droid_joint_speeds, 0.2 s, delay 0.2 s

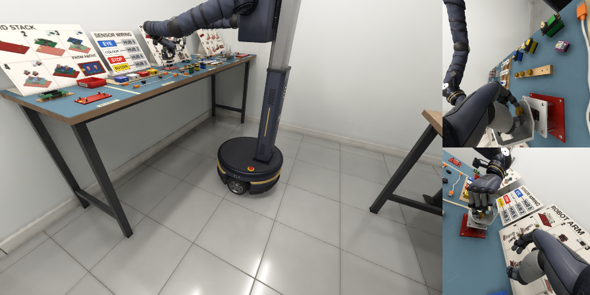R joints 73 28 -77 61 103 -41 -37, 707 -82 965, 15 22 -96, 55 79 26, 33, tips 15 23 125, 24 71 125, 7 71 125, -10 41 66, -22 39 60. L joints 66 20 -58 48 105 -83 -126, 648 95 928, 36 -35 -87, 69 73 -1, 7, tips 17 -31 124, 16 -62 125, 7 -45 64, -10 -43 57, -22 -41 52. Torso joints 728. Base. Camera -369 1203 1127, 39 -74 -55, -88 -48 2

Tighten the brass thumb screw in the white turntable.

[-0.01, -0.01, 0.01, -0.03, 0.01, 0.00, -0.03, 0.65, 0.000, 0.000, 0.000, 0.000, 0.000, 0.000, 0.000, 0.000, 0.000, 0.000, 0.000, 0.000, 0.000, 0.000, 0.000, -0.12, 0.42, -0.35, 1.03, -0.80, 1.17, 2.01, 0.87, -0.002, 0.006, 0.001, 0.000, 0.000, 0.000, 0.000, 0.000, 0.007, 0.001, 0.007, 0.002, -0.002, 0.000, 0.006, 0.006, 0.000, 0.000, 0.00]
